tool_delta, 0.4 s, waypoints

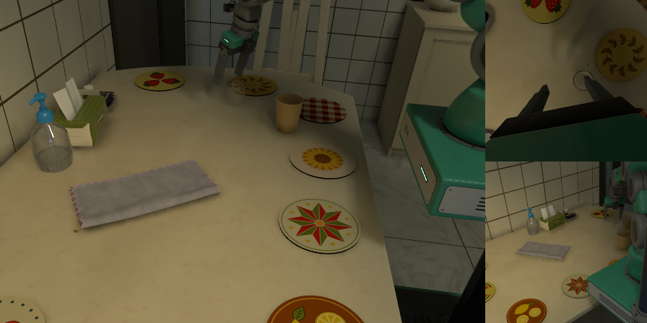R -16 493 1193, -22 96 17, 64 1 77, 83. Camera 1357, 3 55 83, 100 -5 0

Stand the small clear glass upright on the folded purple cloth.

R506539500496498511500
